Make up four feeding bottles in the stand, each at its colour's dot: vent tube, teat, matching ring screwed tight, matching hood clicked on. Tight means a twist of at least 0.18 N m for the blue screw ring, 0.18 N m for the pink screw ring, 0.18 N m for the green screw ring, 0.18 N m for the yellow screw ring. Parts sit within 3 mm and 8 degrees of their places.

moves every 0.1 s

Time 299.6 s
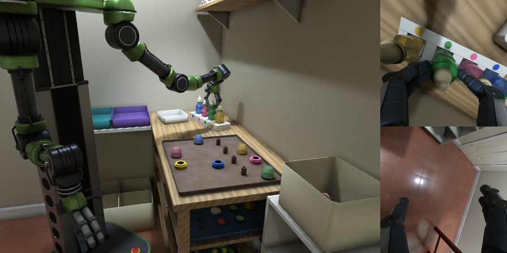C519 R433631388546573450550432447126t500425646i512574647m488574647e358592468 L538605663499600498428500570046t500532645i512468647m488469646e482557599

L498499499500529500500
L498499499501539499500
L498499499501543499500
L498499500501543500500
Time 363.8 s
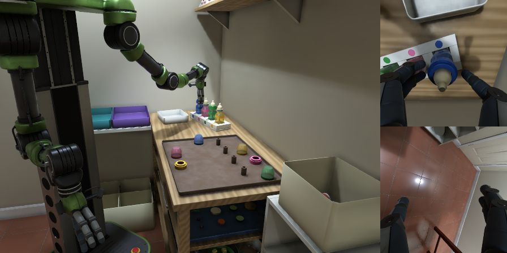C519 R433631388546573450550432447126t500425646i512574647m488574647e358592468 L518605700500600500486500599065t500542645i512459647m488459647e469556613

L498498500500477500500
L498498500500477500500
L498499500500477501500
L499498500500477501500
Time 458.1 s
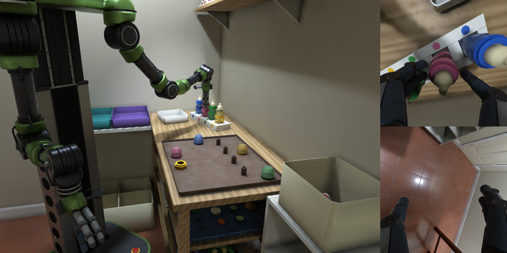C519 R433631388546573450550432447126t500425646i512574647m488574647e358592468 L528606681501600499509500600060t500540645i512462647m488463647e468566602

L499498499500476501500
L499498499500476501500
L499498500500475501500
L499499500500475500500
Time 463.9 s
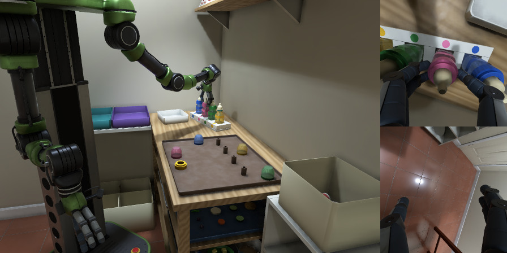C519 R433631388546573450550432447126t500425646i512574647m488574647e358592468 L528607681500600500445500584045t500531645i512468646m488470646e476557606

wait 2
L498499500500501500500
L498499500500502500500
L498499500500503500500
L499499500
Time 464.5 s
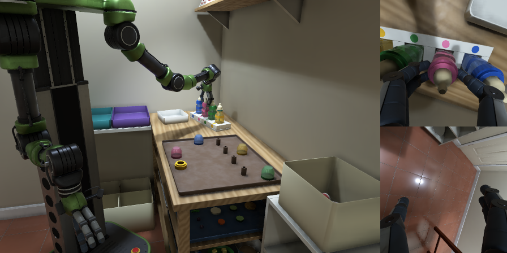C519 R433631388546573450550432447126t500425646i512574647m488574647e358592468 L528606681500600499447500585045t500531645i512468646m488470646e476557606

hold
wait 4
L499499500500500500500t500491498i500508498m500508498
L499499500500498500500t500499500i500501500m500501500
Lt500502500i500499500m500499500
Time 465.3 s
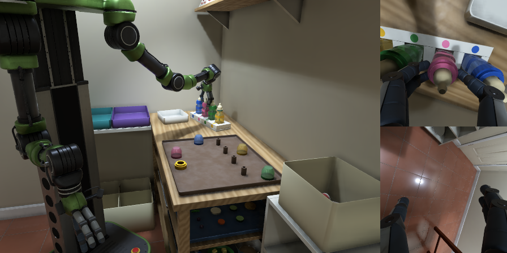C519 R433631388546573450550432447126t500425646i512574647m488574647e358592468 L528606681500600499446500584047t500532645i512467647m488469647e477557606

Lt500503500i500498500m500497500
Lt500504500i500497500m500496500
Lt500506500i500494500m500493500
hold
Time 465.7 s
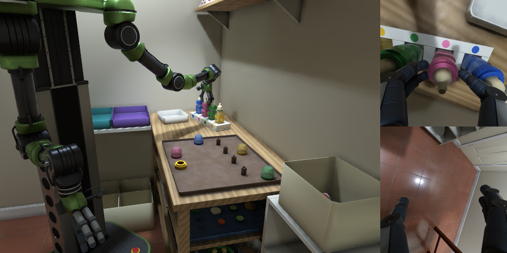C519 R433631388546573450550432447126t500425646i512574647m488574647e358592468 L528607681500600499445500584056t500537645i512463647m488464647e477557606

Lm500496500
Lt500502501i500499500
R499498500 L499497499
R499492500e500492500 L499491499e500492500
R499482500e500483500 L499482499e500484500
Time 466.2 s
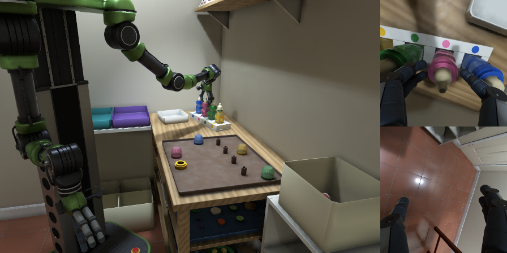C519 R433630388546573450550432446126t500425646i512574647m488574647e358591468 L528606681500600499446500584062t500540646i512461647m488461647e477556606

R499473499e500476499 L498472500e500476500
R498469499e501474499 L498467500e500473500
R498470499e501474499 L498468500e500473501
R499472500e500474500 L499471500e500474500
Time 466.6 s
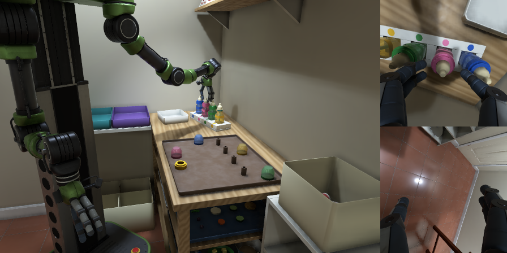C519 R433622388546573450550432447126t500425646i512574647m488574647e358583468 L528598681500600499446500584062t500540646i512461647m488461647e477548606

R499474500e500474500 L499474500e500474500
R499476500e500474500 L499475500e500474500
R499481500e499474501 L499480500e500475500
Re499481501 L498487499e499482500
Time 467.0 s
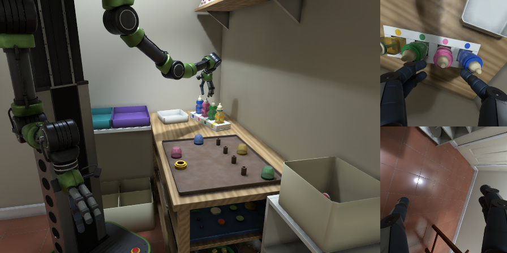C519 R433613388546573450550432447126t500425646i512574647m488574647e358575468 L528589681500600499446500584062t500540646i512461647m488461647e477540606

L498494499
hold
hold
L499498498
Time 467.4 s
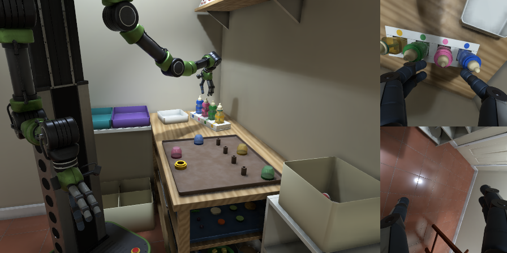C519 R433612388546573450550432446126t500425646i512574647m488574647e358572468 L528587681500600499446500584062t500540646i512461647m488461647e477537606

L499498490500501499500
L498499479500503499500
L497500463500505500500
L496500451500506500500
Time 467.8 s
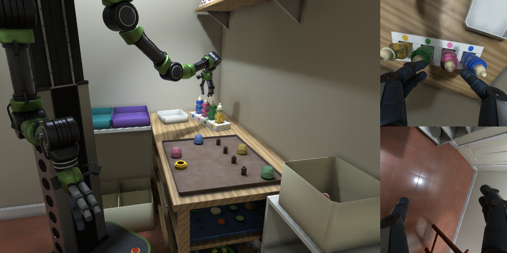C519 R433611388546573450550432447126t500425646i512574647m488574647e358572468 L528587673500600500449500586062t500540646i512461647m488461647e475542602

L497500440500508500500
L498501435500509500500
L499501432500510500500
L498501431499510500500
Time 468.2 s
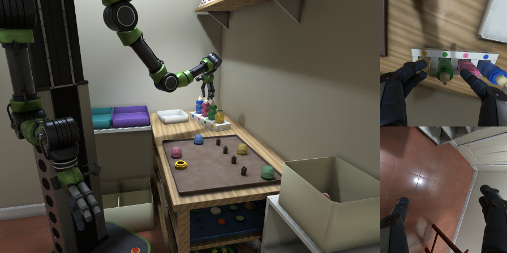C519 R433611388546573450550432446126t500425646i512574647m488574647e358572468 L528588652500600500458500591062t500540646i512461647m488461647e469554588

L496502432499510500500
L495503432499510500500
L493505432500510500500
L492507432500510500500
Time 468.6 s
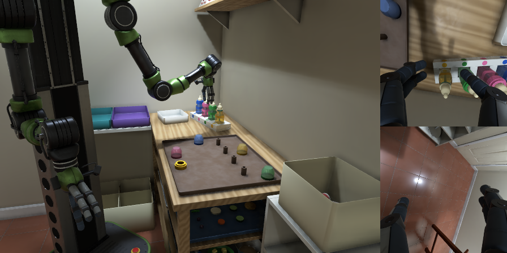C519 R433611388546573450550432447126t500425646i512574647m488574647e358572468 L526589629501600501469500595062t500540646i512461647m488461647e461562575

L490509433499510500500
L490509433499510500500
L489511433499510500500
L489513433499510500500
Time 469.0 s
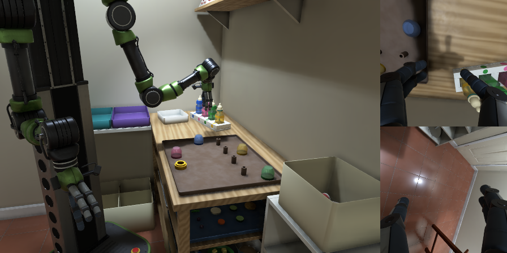C519 R433611388546573450550432447126t500425646i512574647m488574647e358572468 L524592609501600500478500598062t500540646i512461647m488461647e452568564

L489516433499511500500
L488516433500511500500
L487516433500511500500
R499499500 L486515434499511500500
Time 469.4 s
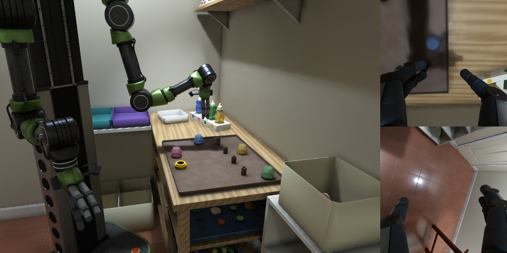C519 R433612388546573450550432446126t500425646i512574647m488574647e358572468 L519598584501600501492499600062t500540646i512461647m488461647e441571557

L487515434499511500500
L488515435499512500500
L488515436499512500500
L487515436499512500500
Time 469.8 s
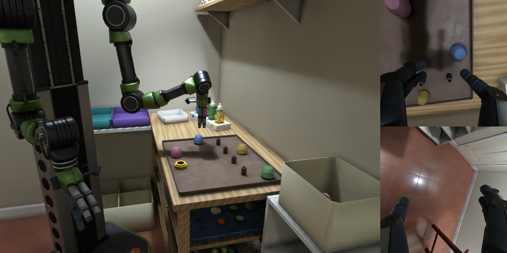C519 R433611388546573450550432446126t500425646i512574647m488574647e358572468 L515603562501600501506499600062t500540646i512461647m488461647e433572554

L488515436499512500500
L488515436499513500500
L487515436499513500500
L484516436499512500500
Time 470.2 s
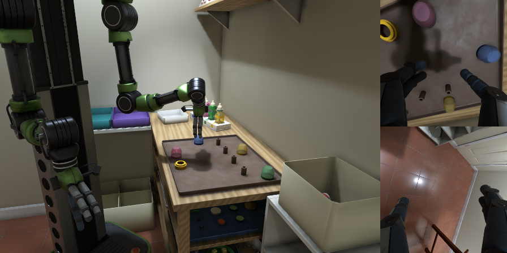C519 R433611388546573450550432446126t500425646i512574647m488574647e358572468 L511609541501600501520499598062t500540646i512461647m488461647e429573553

L480517437499511500500
L476519439499511500500
L469521443499511501500
L464523447499511501500
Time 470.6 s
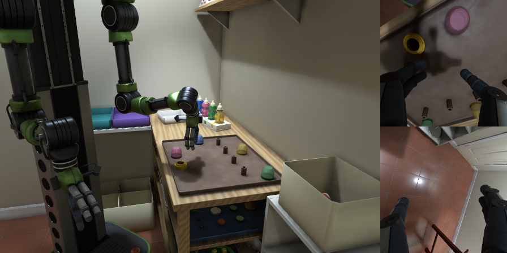C519 R433611388546573450550432446126t500425646i512574647m488574647e358572468 L503615521501600501533499595062t500540646i512461647m488461647e427573552

L464524455499510500500
L467524463499509500500
L474522474499506500500
L481520484499504501500
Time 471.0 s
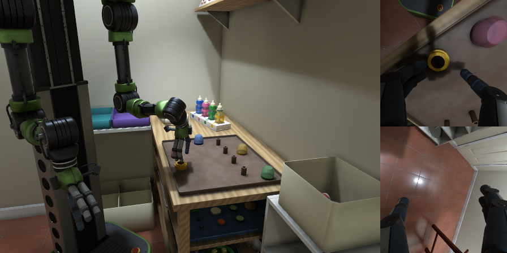C519 R433611388546573450550432446126t500425646i512574647m488574647e358572468 L493622510501600501541499591062t500540646i512461647m488461647e425573554

L489513492
hold
hold
hold
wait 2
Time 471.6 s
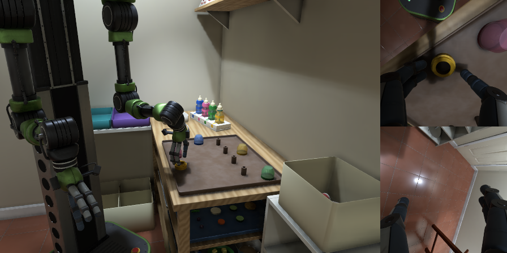C519 R433611388546573450550432446126t500425646i512574647m488574647e358572468 L490625508500600500542500591062t500540646i512461647m488461647e424573554

hold
L500500501
hold
hold
L500500501
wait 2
L499501501
L499503501
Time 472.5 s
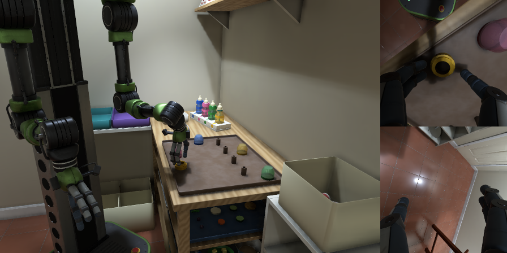C519 R433611388546573450550432446126t500425646i512574647m488574647e358572468 L491626508500600500542500591062t500540646i512461647m488461647e424573554

L499505501
L500506501
L500507501
L500507501
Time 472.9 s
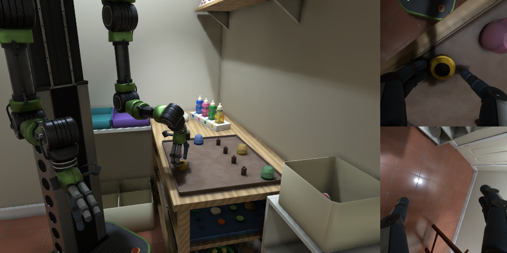C519 R433611388546573450550432446126t500425646i512574647m488574647e358572468 L491628508500600500542500591062t500540646i512461647m488461647e424573555

L499507501
L499507501
L499507501
L500506501
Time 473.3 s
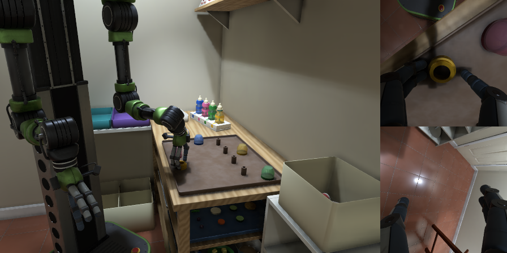C519 R433611388546573450550432446126t500425646i512574647m488574647e358572468 L491631508500600500542500591062t500540646i512461647m488461647e424573555

L500505500
L500504500
hold
hold
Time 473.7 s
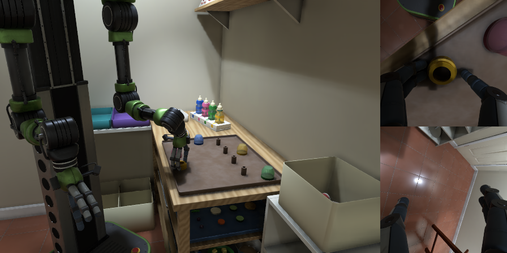C519 R433611388546573450550432446126t500425646i512574647m488574647e358572468 L491632508500600500542500591062t500540646i512461647m488461647e424573554

hold
L499499501t500498500i500502500m500502500
Lt500495500i500505500m500505500
hold
Lt500495500i500505500m500505500
Lt500495500i500505500m500505500
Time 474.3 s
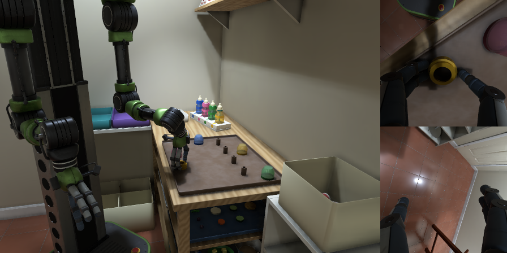C519 R433611388546573450550432446126t500425646i512574647m488574647e358572468 L491632508500600500542500591052t500535646i512466647m488466647e424573555

Lt500494500i500505500m500505500
Lt500494500i500505500m500505500
Lt500498499i500501500m500501500
Lt500493498i500505499m500504499
Lt500489497i500509498m500508498
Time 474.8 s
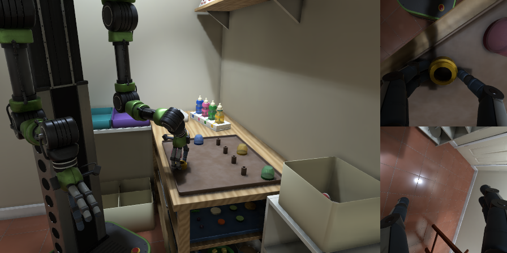C519 R433611388546573450550432446126t500425646i512574647m488574647e358572468 L491632508500600500542500591048t500533646i512467647m488468647e424573555

Lt500487497i500510498m500510498
Lt500487497i500511498m500510498
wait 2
L500490501
L503481502499500500500
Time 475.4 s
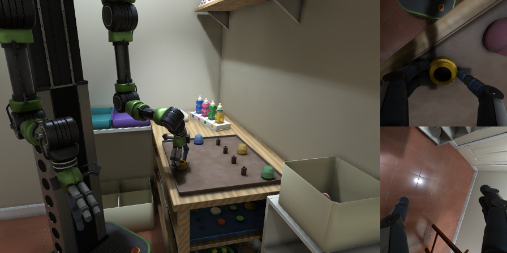C519 R433611388546573450550432446126t500425646i512574647m488574647e358572468 L491630508500600500542500591046t500531645i512468647m488469646e424573555

L512471509499498500500
L523467517499497500500
L533466526500495500500
L539469532500494500500
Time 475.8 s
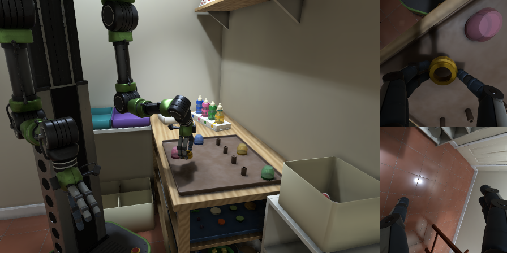C519 R433611388546573450550432446126t500425646i512574647m488574647e358572468 L499620514500600499539501592046t500531645i512468647m488469646e425573553

L539471538501493500500
L536473543501492499500
L531476548501492499500
L528478552500491499500
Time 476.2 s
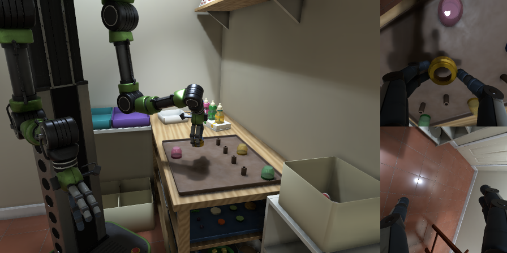C519 R433611388546573450550432446126t500425646i512574647m488574647e358572468 L511611528500600499531501595046t500531645i512468647m488469646e430572551

L525480556500491500500
L522481558501490500500
L520481558501489500500
L517481559501488500500
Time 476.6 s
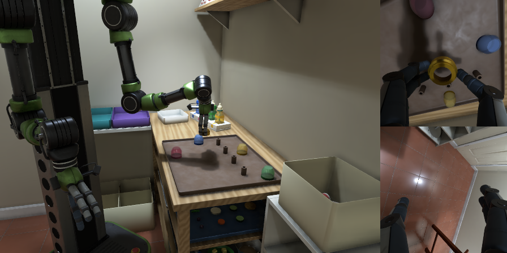C519 R433611388546573450550432446126t500425646i512574647m488574647e358572468 L519605547500600499519501598046t500531645i512468647m488469646e435572551

L517482560501488499500
L517483560501488499500
L517484559501487500500
L518485558501487500500
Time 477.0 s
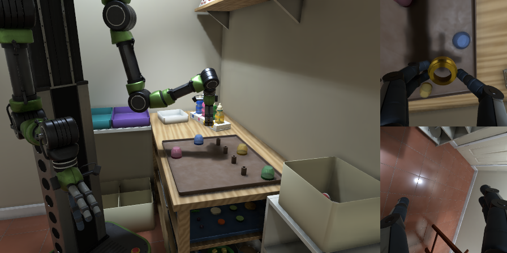C519 R433611388546573450550432446126t500425646i512574647m488574647e358572468 L525600566500600499505501600046t500531645i512468647m488469646e441571553

L517486557501486500500
L516486557501486500500
L515485558500485500500
L515483559500485500500
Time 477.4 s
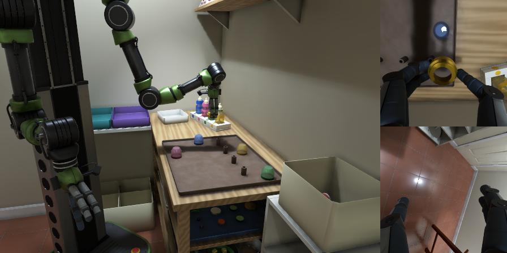C519 R433611388546573450550432446126t500425646i512574647m488574647e358572468 L531595585500600499488501599046t500531645i512468647m488469646e451569557

L515483559501484500500
L515484560501484500500
L515486561501484500500
L515487561500483500500
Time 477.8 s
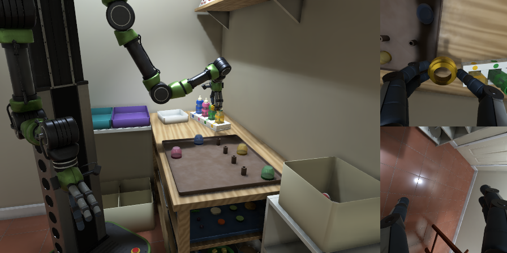C519 R433611388546573450550432447126t500425646i512574647m488574647e358572468 L537590606500600499470501595046t500531645i512468647m488469646e463564565

L516488560501483499500
L516490559501483499500
L515493559501483500500
L515496560500483500500
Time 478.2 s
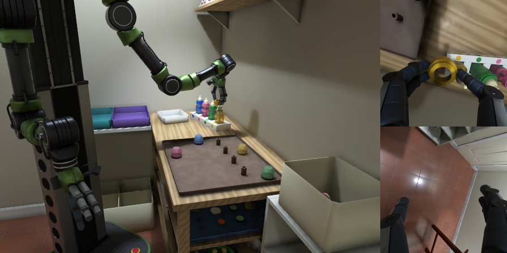C519 R433611388546573450550432447126t500425646i512574647m488574647e358572468 L543588625500600499452501588046t500531645i512468647m488469646e474556575

L514500559500483500500
L513505556501484499500
L508517540501488499500
L504528523
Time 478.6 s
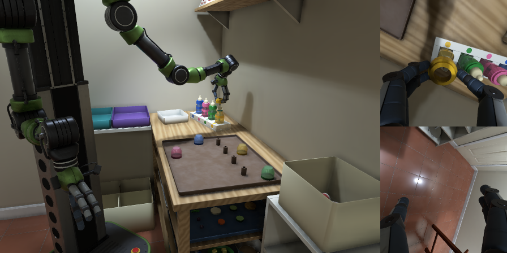C519 R433611388546573450550432447126t500425646i512574647m488574647e358572468 L548591642500600499438501578046t500531645i512468647m488469646e483545587

L501531509
L500526502
L499515500
hold
